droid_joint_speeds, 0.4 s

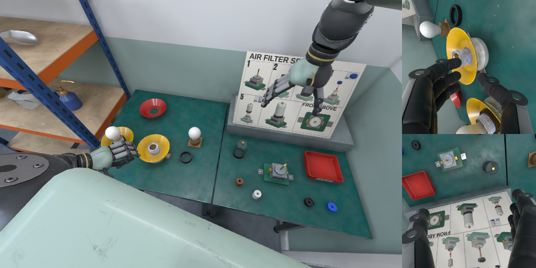R joints 119 18 -108 88 -83 28 67, 557 -89 1113, 0 0 -100, 0 100 0, 126, tips 0 -75 145, 23 74 147, 0 74 147, -23 74 147. L joints 50 114 -121 130 19 11 48, 300 396 892, 69 -39 -61, -49 36 -79, 25, tips 0 22 145, 23 -21 147, 0 -21 146, -23 -21 147. Torso joints 761. Base. Camera 120 29 1476, 53 21 -82, 37 -93 0

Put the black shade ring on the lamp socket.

[0.00, 0.00, 0.00, -0.01, 0.00, 0.00, 0.00, 0.00, 0.000, 0.000, 0.000, 0.000, 0.000, 0.000, 0.000, 0.000, 0.000, 0.000, 0.000, 0.000, -0.10, 0.13, 0.61, 0.20, -0.59, -0.29, -0.17, 0.72, 0.000, 0.011, 0.001, 0.000, -0.007, 0.000, 0.000, -0.008, 0.000, 0.000, -0.008, 0.000, 0.000, 0.000, 0.000, 0.000]
